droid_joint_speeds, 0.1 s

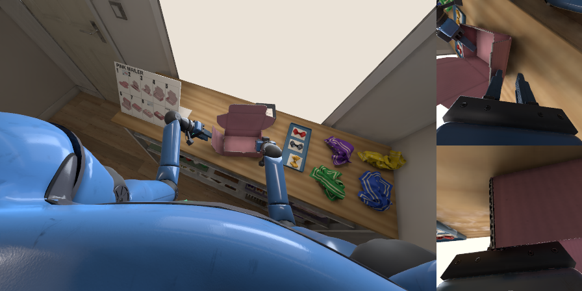R joints -11 2 90 0 -49 0, 583 -114 27, 66 13 -74, -20 98 0, 13. L joints 15 7 94 42 -97 5, 508 174 85, 19 -64 -74, -15 73 -67, 30. Torso joints 757. Camera 90 16 824, 46 11 -88, 24 -97 0

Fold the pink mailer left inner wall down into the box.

[0.00, 0.00, 0.00, 0.00, 0.00, 0.00, 0.96, -0.06, 0.00, 0.04, 0.00, 0.01, 0.07, 0.68, 0.000]
